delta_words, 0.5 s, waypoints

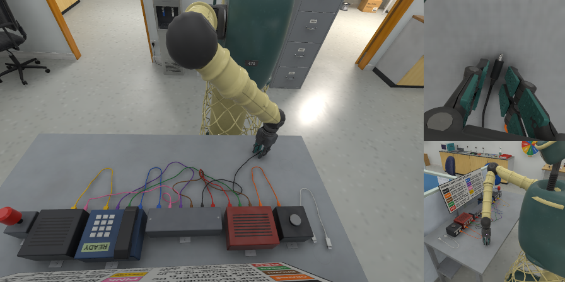R 289 753 574, 0 100 0, 56 0 -83, 28. Base. Camera 1593, 5 77 64, 100 -6 0

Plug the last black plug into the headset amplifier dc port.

R down 3 tipaway 0 close 28 B500500500
